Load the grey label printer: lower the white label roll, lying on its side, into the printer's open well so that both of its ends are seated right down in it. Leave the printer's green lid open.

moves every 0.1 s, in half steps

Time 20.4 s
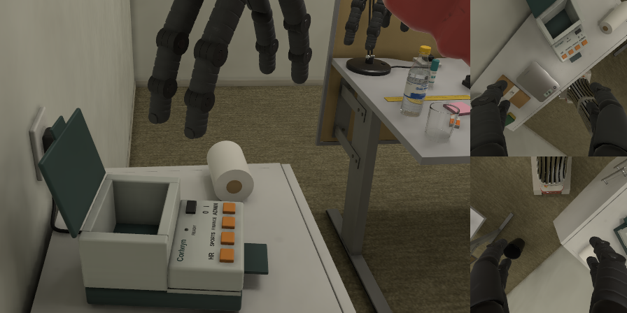C529 R564558465500600500439500420126t518426647i518574647m482574647r482426647e635532489 L502542353500600500561500579126t518574647i518426647m482426647r482574647e543517291

R502498498 L502498498
L502506516500496502500t500496500i500504500m500504500r500496500
L504520545500488502500t500495500i500505500m500505500r500495500e492490521
L502532575502482504500t500497500i500502500m500502500r500499500
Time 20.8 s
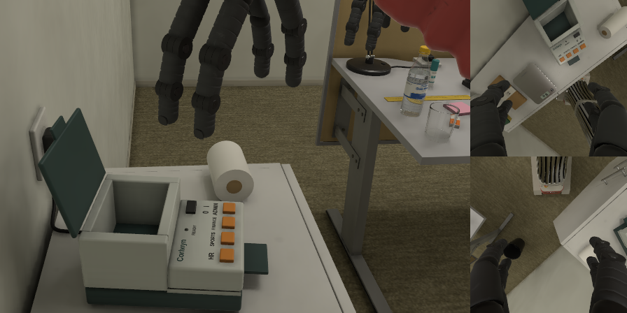C529 R564558465500600500439500420126t518426647i518574647m482574647r482426647e635532489 L502545359499600500556501583123t518570647i518430647m482430647r482570647e542517293

L503538589502478504500t500491503i500514504m500514504r500486504
L504544595502476504500t500500499i500501500m500501500r500499500
L504544595501476506500t500497501i500507502m500507502r500493502
L504546597503476506500t500488502i500519502m500519502r500481502
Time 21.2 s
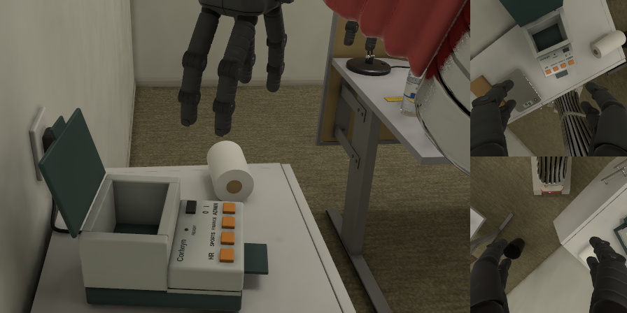C529 R564558465500600500439500420126t518426647i518574647m482574647r482426647e635532489 L502554379496600500541502591113t518566648i518437649m482437649r482563649e537518305

R502496500 L504546599503476506500t500502499i500496498m500496498r500504498
L504548599501474506500r500509497
L502550597501474506500
L502550595503476506500
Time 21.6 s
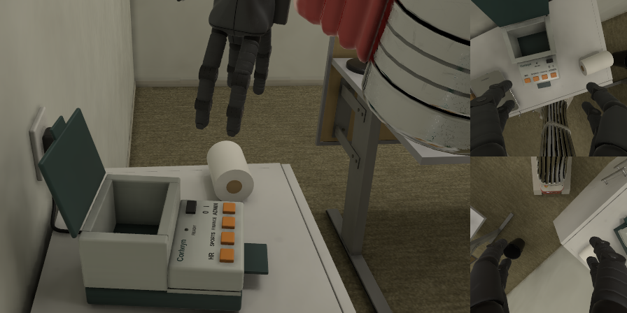C529 R564558465500600500439500420126t518426647i518574647m482574647r482426647e635532489 L502565400492600500524502597120t518568646i518433647m482433647r482567647e534521322

L504552595503476506500
L502552595501476506500
L502554595501476506500
L501554591503476508500
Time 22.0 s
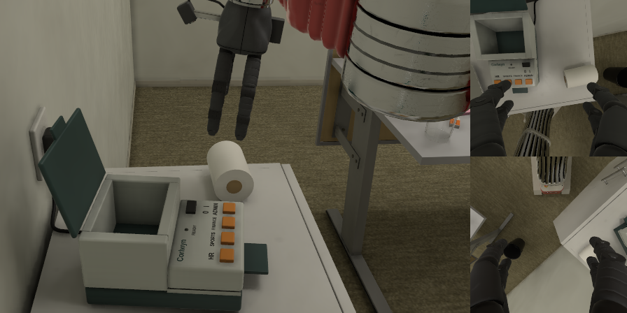C529 R564558465500600500439500420126t518426647i518574647m482574647r482426647e635532489 L502577420488599499506502600121t518569646i518432646m482432646r482568647e534525341

L501558587503476508500
L499562584503476506500
L498566582501476506500
L497564568501480506500
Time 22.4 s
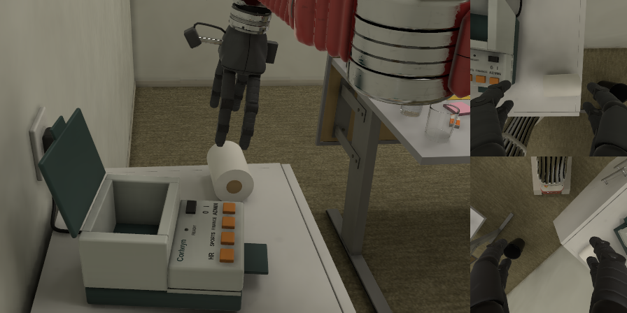C529 R564558465500600500439500420126t518426647i518574647m482574647r482426647e635532489 L502591438485599497489501599121t518569646i518432646m482432646r482568647e539531360

L497558550501484506500
L495546530
L497536514502496502500
L497522506
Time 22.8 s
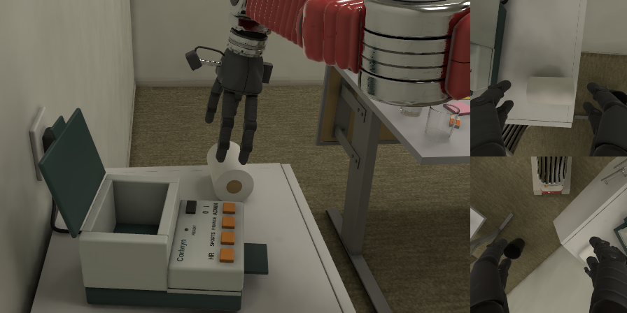C529 R564558465500600500439500420126t518426647i518574647m482574647r482426647e635532489 L501600444483599497482500598121t518569646i518432646m482432646r482568647e545536371

hold
hold
hold
hold
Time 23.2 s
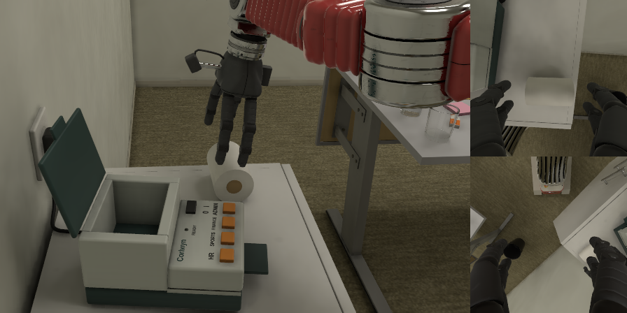C529 R564558465500600500439500420126t518426647i518574647m482574647r482426647e635532489 L501601444483598497483500598121t518569646i518432646m482432646r482568647e545536371

hold
L502494498
hold
hold
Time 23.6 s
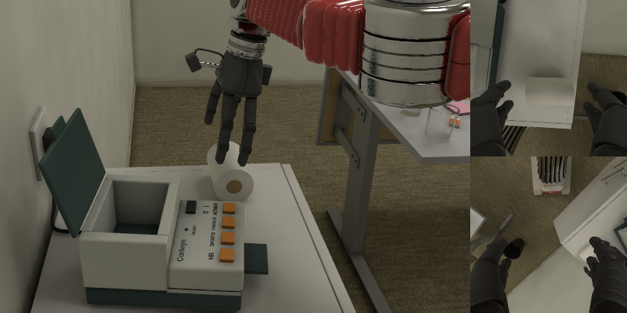C529 R564558465500600500439500420126t518426647i518574647m482574647r482426647e635532489 L501601444483598497483500598121t518569646i518432646m482432646r482568647e545536371

hold
L498508500
L496520500
L496526500
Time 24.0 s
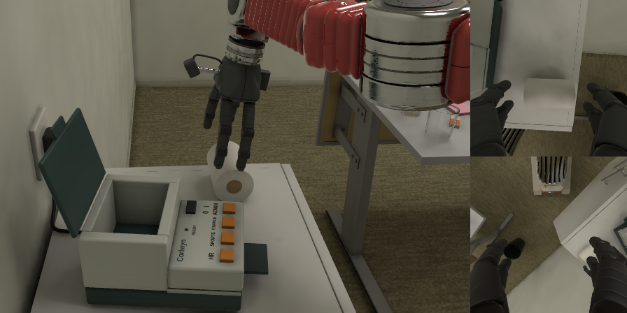C529 R564558465500600500439500420126t518426647i518574647m482574647r482426647e635532489 L500604444483598497483500598121t518569646i518432646m482432646r482568647e545537372

L498522500
L498516500
L500512498
hold
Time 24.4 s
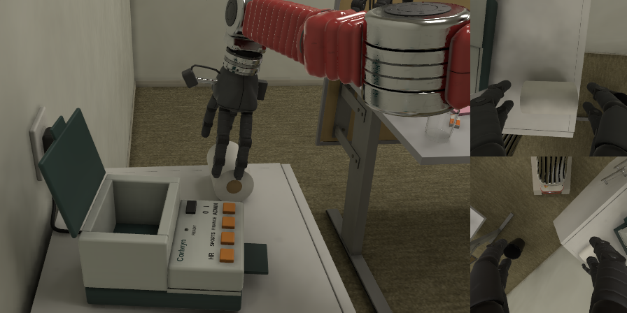C529 R564558465500600500439500420126t518426647i518574647m482574647r482426647e635532489 L499608444483598497483500598121t518569646i518432646m482432646r482568647e546539373

hold
L500496500
hold
hold
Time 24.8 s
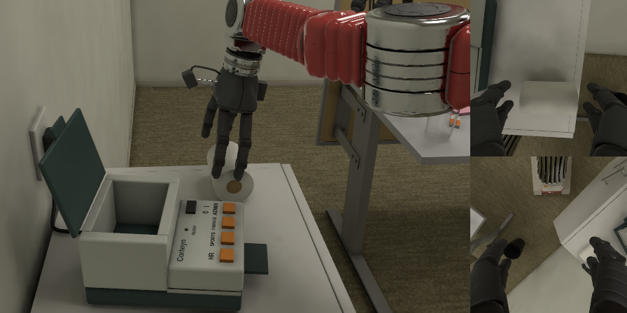C529 R564558465500600500439500420126t518426647i518574647m482574647r482426647e635532489 L499608444483598497483500598121t518569646i518432646m482432646r482568647e546540373

Lm500506500r500495500
Lm500517503r500484503
Lm500518503r500482503
Lm500518502r500482502
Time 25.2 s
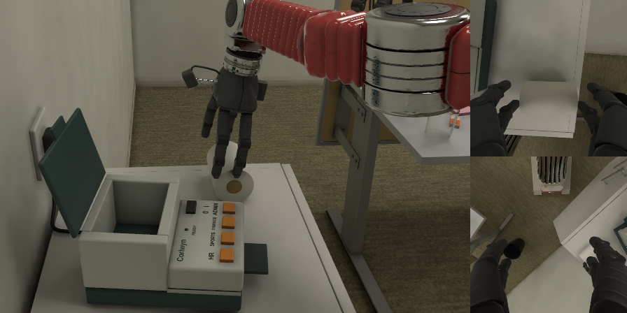C529 R564558465500600500439500420126t518426647i518574647m482574647r482426647e635532489 L499608444483598497483500598121t518569646i518432646m482442648r482558648e546540373

Lm500518501r500482501
hold
hold
hold
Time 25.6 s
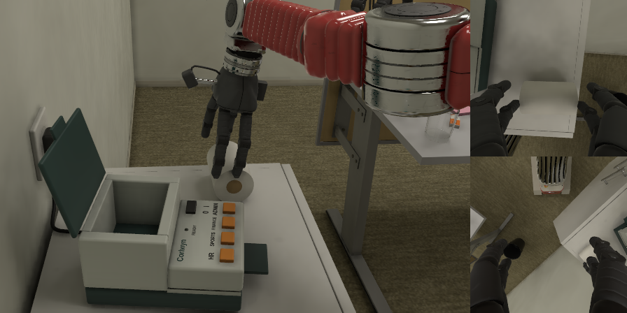C529 R564558465500600500439500420126t518426647i518574647m482574647r482426647e635532489 L499608444483598497483500598121t518569646i518432646m482443648r482558648e546540373

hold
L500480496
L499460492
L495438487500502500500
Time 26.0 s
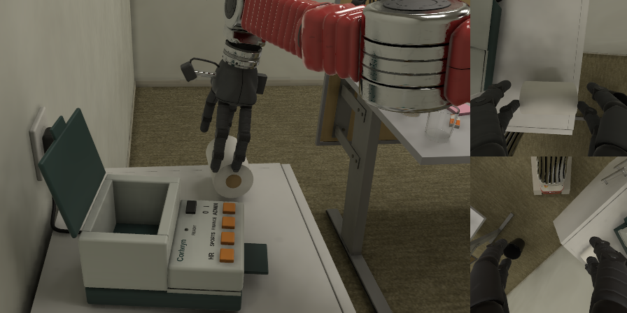C529 R564558465500600500439500420126t518426647i518574647m482574647r482426647e635532489 L499603443483598497483500599121t518569646i518432646m482443648r482558648e545538372

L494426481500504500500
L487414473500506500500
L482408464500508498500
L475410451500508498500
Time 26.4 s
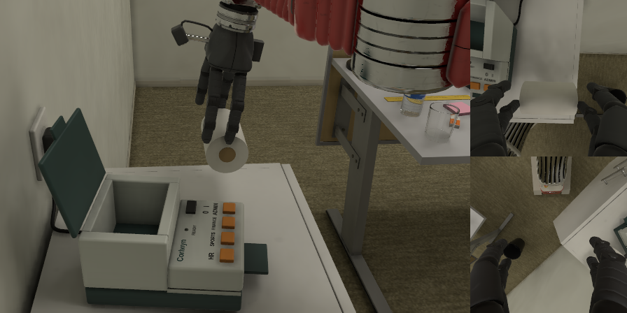C529 R564558465500600500439500420126t518426647i518574647m482574647r482426647e635532489 L496589438483598497487500599121t518569646i518432646m482443648r482558648e541530366

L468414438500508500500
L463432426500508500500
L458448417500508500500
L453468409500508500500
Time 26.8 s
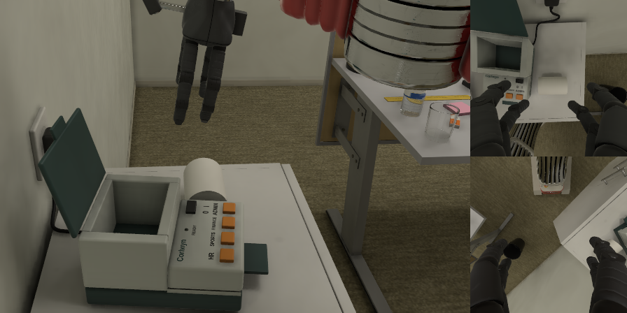C529 R564558465500600500439500420126t518426647i518574647m482574647r482426647e635532489 L487574422482598499493500600121t518569646i518432646m482459649r482542649e537524352

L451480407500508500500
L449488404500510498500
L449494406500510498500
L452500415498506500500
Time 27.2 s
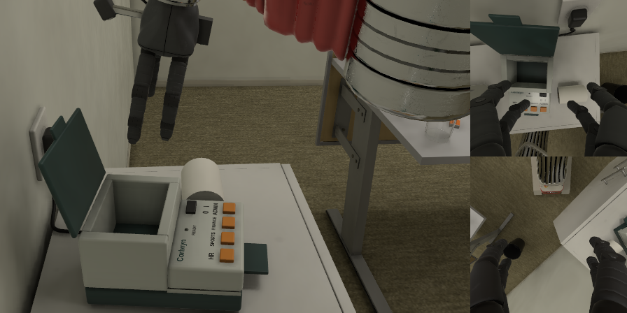C529 R564558465500600500439500420126t518426647i518574647m482574647r482426647e635532489 L476572402483599501500499600121t518569646i518432646m482460649r482541649e534523337

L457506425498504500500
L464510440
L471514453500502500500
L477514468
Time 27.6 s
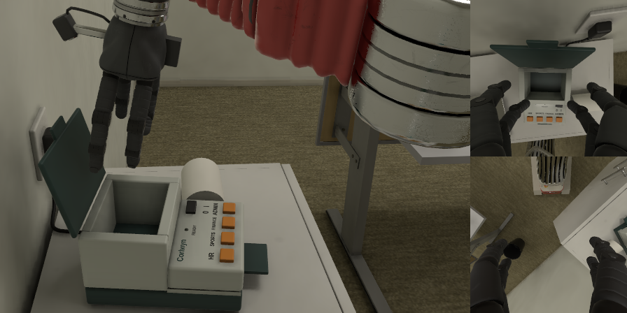C529 R564558465500600500439500420126t518426647i518574647m482574647r482426647e635532489 L469575391483599500502500600121t518569646i518432646m482460649r482541649e534524330

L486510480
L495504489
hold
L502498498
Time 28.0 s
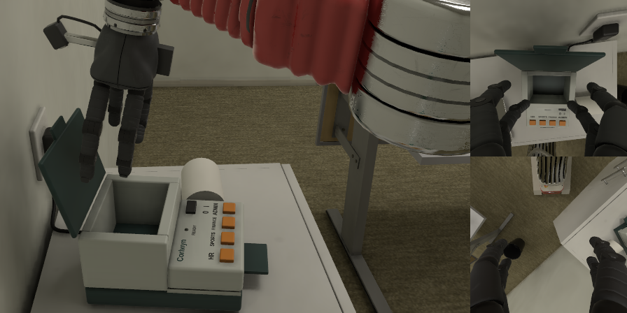C529 R564558465500600500439500420126t518426647i518574647m482574647r482426647e635532489 L467576389483599500502500600121t518569646i518432646m482460649r482541649e534525329

hold
hold
hold
L519498526500498502500t500491500i500509500m500481497r500518497
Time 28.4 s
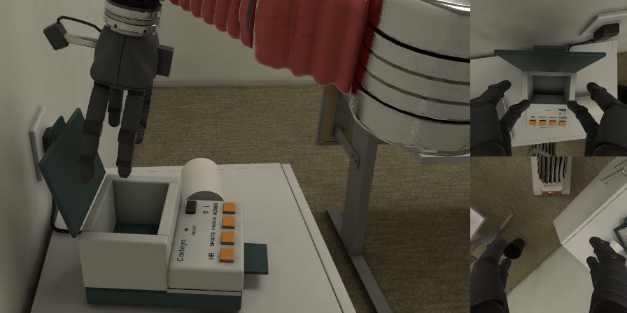C529 R564558465500600500439500420126t518426647i518574647m482574647r482426647e635532489 L468577389483599500502500600120t518568646i518432646m482460649r482541649e533525329

L539500554500496502500t500494500i500505500m500477497r500522497
L552502580500494500500t500498500i500502500m500479498r500520498e504496539
L556502586500494500500m500489499
L561504593500494500500r500504499
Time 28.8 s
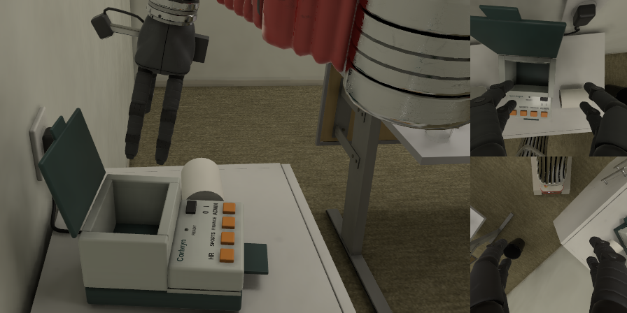C529 R564558465500600500439500420126t518426647i518574647m482574647r482426647e635532489 L478578406482598499498500600112t518564646i518436647m482436647r482563647e534524337

L561510591500492500500i500499500
L561514593500492500500
L556522586500492500500
L541546569502494500500
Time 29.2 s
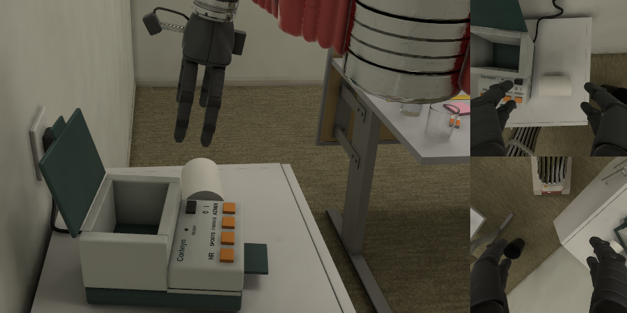C529 R564558465500600500439500420126t518426647i518574647m482574647r482426647e635532489 L490582425483598498492501600113t518564646i518435647m482436647r482564646e536526351

L524568545502494500500
L506576517
L494568497500496500500
L491556489
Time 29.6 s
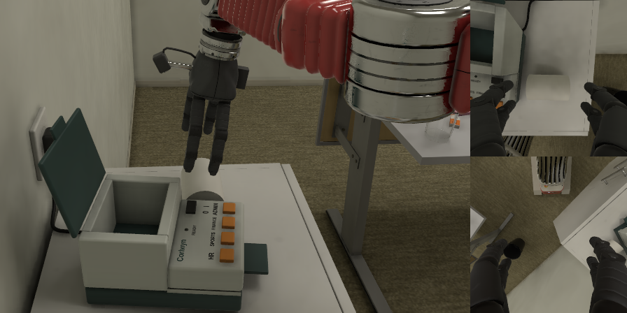C529 R564558465500600500439500420126t518426647i518574647m482574647r482426647e635532489 L490598428483599497489501599113t518564646i518435647m482436647r482564646e538533357

L495536491
L498516496
hold
hold
hold
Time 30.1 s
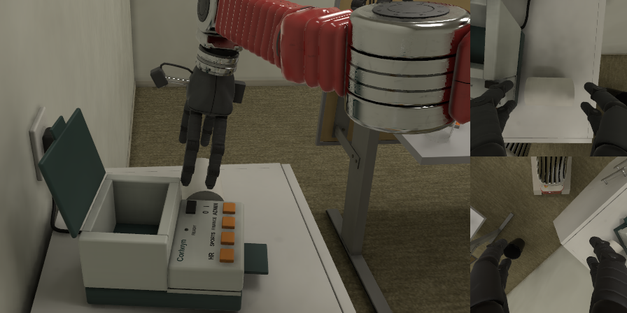C529 R564558465500600500439500420126t518426647i518574647m482574647r482426647e635532489 L490602427483598498489501599113t518564646i518435647m482436647r482564646e538536357

L498510500
L494522499
L494528499
L496522500
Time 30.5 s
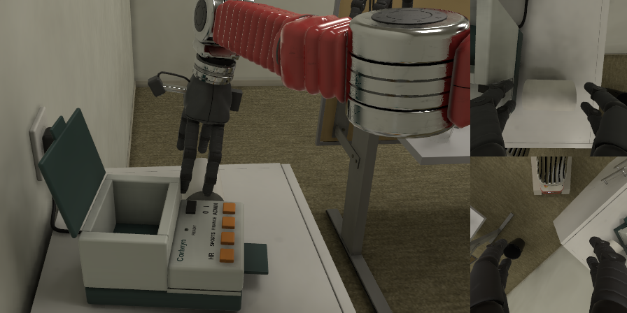C529 R564558465500600500439500420126t518426647i518574647m482574647r482426647e635532489 L488606428483598497489501599113t518564646i518435647m482436647r482564646e539538358

L498518498
L498512498
L500506500
hold
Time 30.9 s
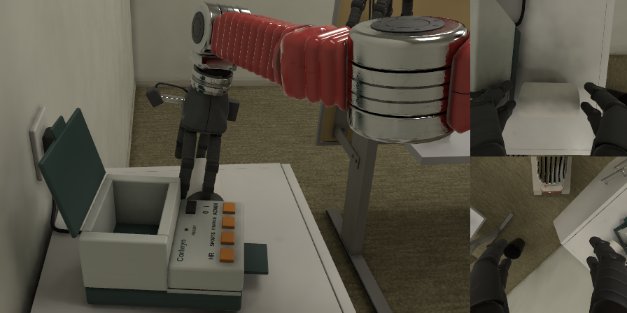C529 R564558465500600500439500420126t518426647i518574647m482574647r482426647e635532489 L488609427483598497489501599113t518564646i518435647m482436647r482564646e540540359

hold
hold
L500496498m500511501r500487501
Lm500518503r500482503
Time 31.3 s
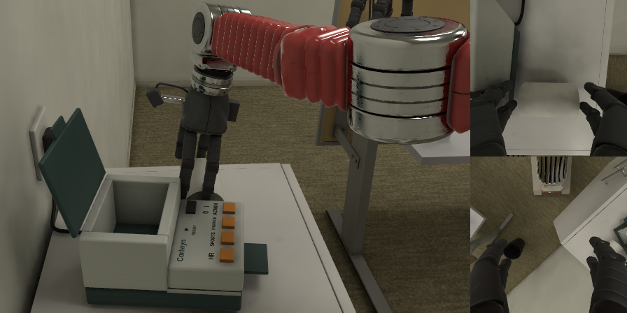C529 R564558465500600500439500420126t518426647i518574647m482574647r482426647e635532489 L488609428483598498489500599113t518564646i518435647m482441648r482559647e540540359

Lm500518502r500482502
Lm500518501r500482501
Lm500518501r500482501
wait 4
L502478500
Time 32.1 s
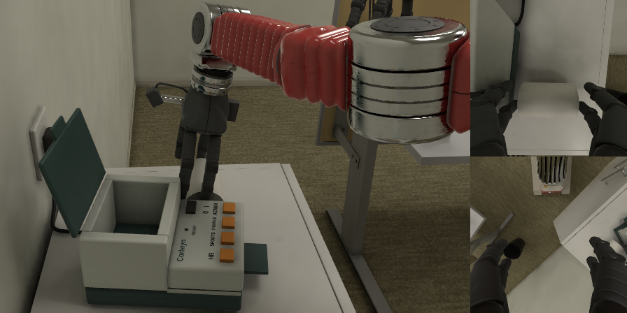C529 R564558465500600500439500420126t518426647i518574647m482574647r482426647e635532489 L488609427483598498489501599113t518564647i518435647m482442648r482557647e540540359

L502456502
L500430504
L500416502
L498398498500504500500
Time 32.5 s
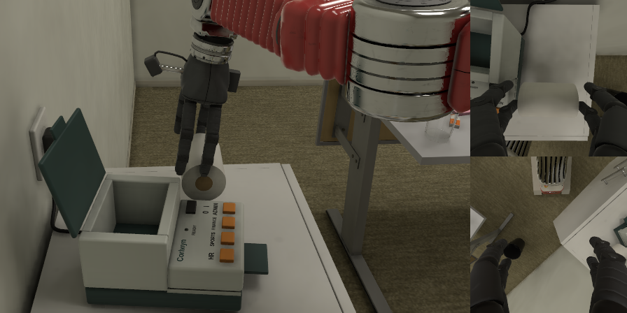C529 R564558465500600500439500420126t518426647i518574647m482574647r482426647e635532489 L487595428483598498489500599113t518564647i518435647m482442648r482557647e539534359

L495390489500506500500
L488390475500506500500
L482394460500508498500
L472412435500508498500
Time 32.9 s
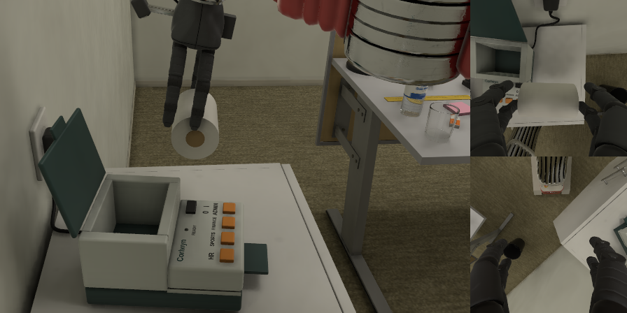C529 R564558465500600500439500420126t518426647i518574647m482574647r482426647e635532489 L485576424483598499494500600113t518564647i518435647m482442648r482557647e537523354

L466438414500508500500
L460464397500506500500
L458484397500506500500
L457506405500506500500
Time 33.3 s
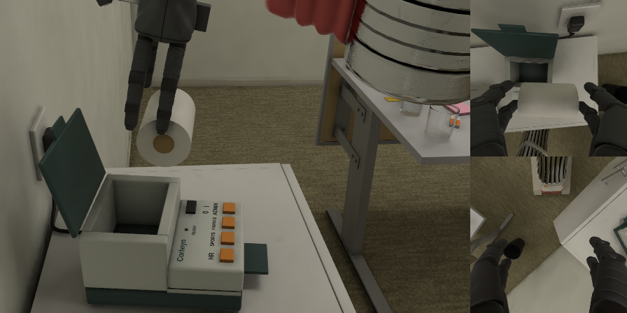C529 R564558465500600500439500420126t518426647i518574647m482574647r482426647e635532489 L476568402482598500500500600113t518564647i518435647m482442648r482557647e534520338

L458520417500506500500
L466532438
L472534457
L480530476
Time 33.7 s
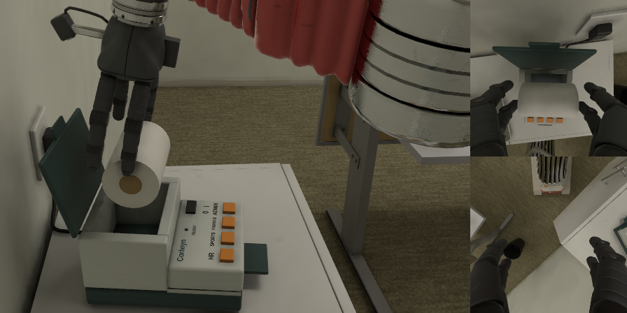C529 R564558465500600500439500420126t518426647i518574647m482574647r482426647e635532489 L468575390483598500502500600113t518564647i518435647m482442648r482557647e534524330

L487520485
L497508494
L500500496
hold
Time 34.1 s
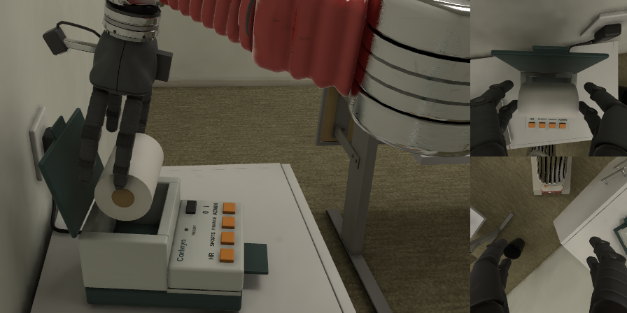C529 R564558465500600500439500420126t518426647i518574647m482574647r482426647e635532489 L467578389482598500502500600113t518564647i518435647m482442648r482557647e533525329

hold
L502508500
L500522498
L500534498
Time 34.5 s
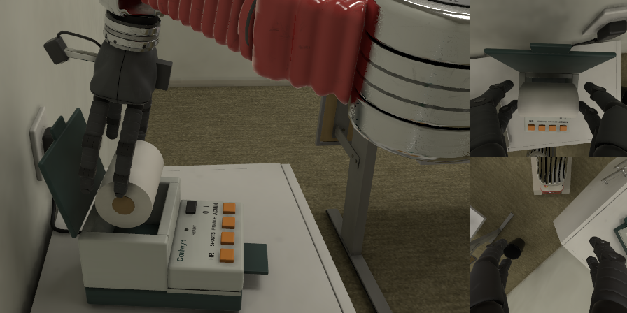C529 R564558465500600500439500420126t518426647i518574647m482574647r482426647e635532489 L467582389482598500502500600113t518564647i518435647m482442648r482557647e533526329

L502536498
L504536498
L502532498
L502530498
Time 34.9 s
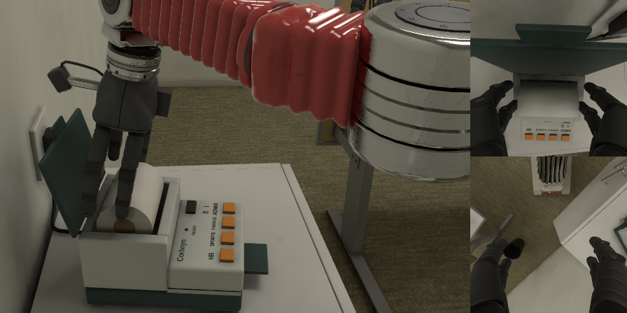C529 R564558465500600500439500420126t518426647i518574647m482574647r482426647e635532489 L467590389483598500502500600113t518564647i518435647m482442648r482557647e534530329

L502524500
L502516500
L502508498
L502502498
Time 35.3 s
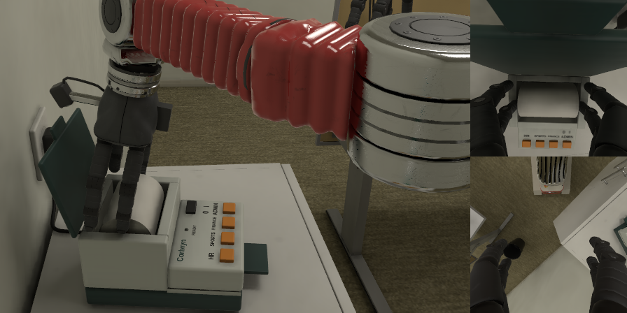C529 R564558465500600500439500420126t518426647i518574647m482574647r482426647e635532489 L467594389483598500502500600113t518564647i518435647m482442648r482557647e534532329

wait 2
Lm500509501r500491501
Lm500501500r500500501
Lt500501500i500499500m500499500r500501500
hold
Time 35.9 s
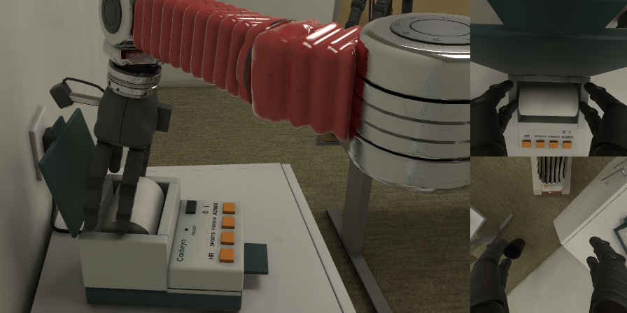C529 R564558465500600500439500420126t518426647i518574647m482574647r482426647e635532489 L467594389483598500502500600113t518564647i518435647m482442648r482559648e534532330

Lt500502500i500498500m500498500r500501500
L502498498t500503500i500496500m500494500r500507500
Lt500502500i500497500m500493499r500508499
Li500499500
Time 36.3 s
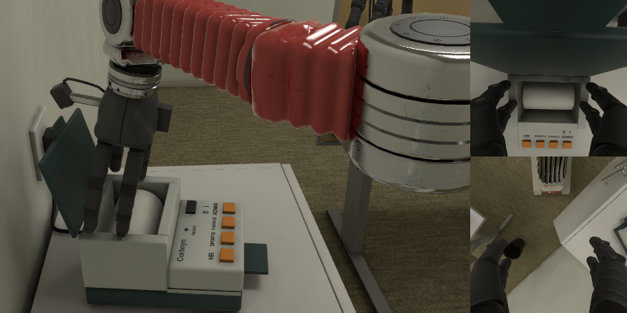C529 R564558465500600500439500420126t518426647i518574647m482574647r482426647e635532489 L467594389483598500502500600121t518568646i518431647m482437648r482564648e534532329

Li500502500m500497499r500503499
Lt500499500
L504484498
L508464499m500499500
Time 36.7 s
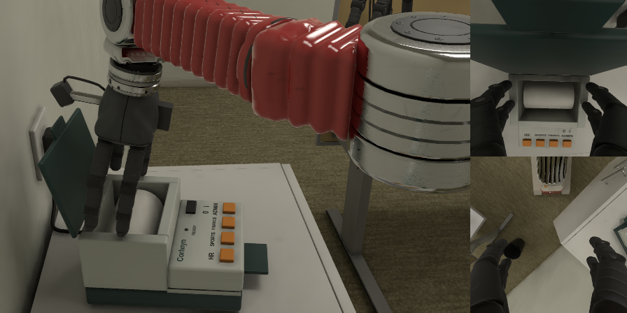C529 R564558465500600500439500420126t518426647i518574647m482574647r482426647e635532489 L467592389482598500502500600118t518567646i518433647m482434647r482566647e534532329

L514438499
L522418498
L530408497
L536412498
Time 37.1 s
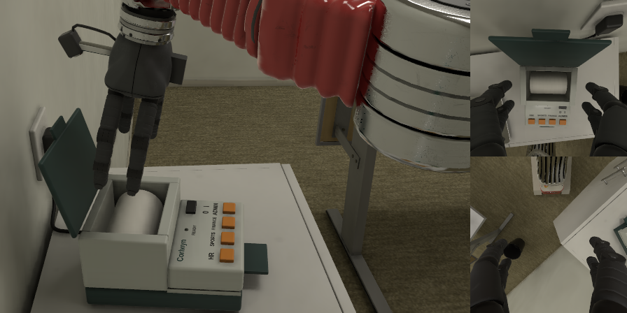C529 R564558465500600500439500420126t518426647i518574647m482574647r482426647e635532489 L472576389482598500502500600118t518567646i518433647m482433647r482567647e534526326

L534428497
L528446499
L518464498
hold
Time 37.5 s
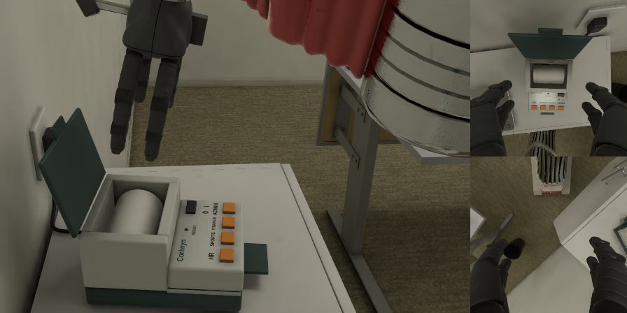C529 R564558465500600500439500420126t518426647i518574647m482574647r482426647e635532489 L477567389482598500502500600118t518567646i518433647m482433647r482567647e534521322

L504494498
hold
hold
hold
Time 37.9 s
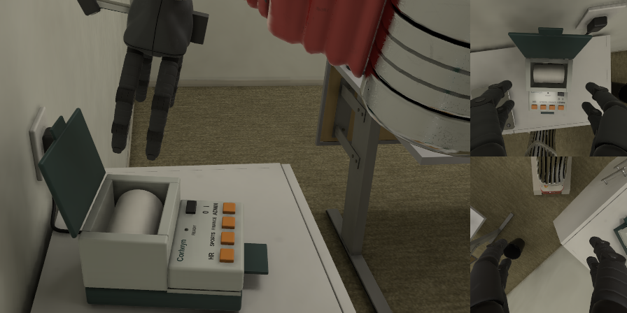C529 R564558465500600500439500420126t518426647i518574647m482574647r482426647e635532489 L477567389483598500502500600118t518567646i518433647m482433647r482567647e534521322

hold
hold
hold
hold
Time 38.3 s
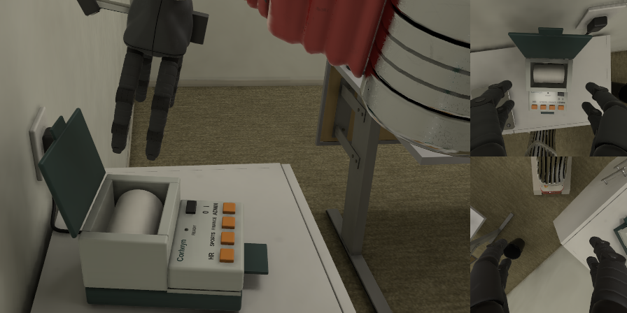C529 R564558465500600500439500420126t518426647i518574647m482574647r482426647e635532489 L477567389483598500502500600118t518567646i518433647m482433647r482567647e534521322

done
